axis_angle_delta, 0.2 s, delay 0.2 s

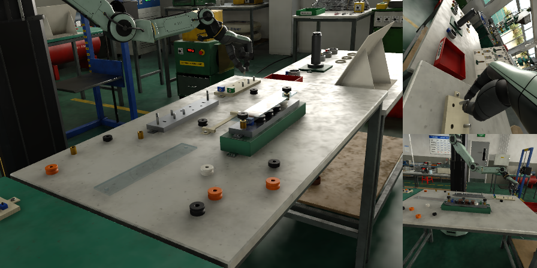R 398 709 63, 35 -2 -94, 34 93 11, 0, tips 19 45 148, 23 65 150, 8 54 76, -13 52 68. Base. Camera 1359 -639 435, -63 69 -37, 75 65 -6

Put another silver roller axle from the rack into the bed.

position: 0.0 0.1 0.9; rotation: -0.88 0.17 -0.44 0.1; thumb: 0.3 1.4 -0.4; index: 0.2 -1.5 -0.6; middle: 0.0 -0.1 0.0; ring: 0.0 0.0 0.0
base: 0.0 0.0 0.0
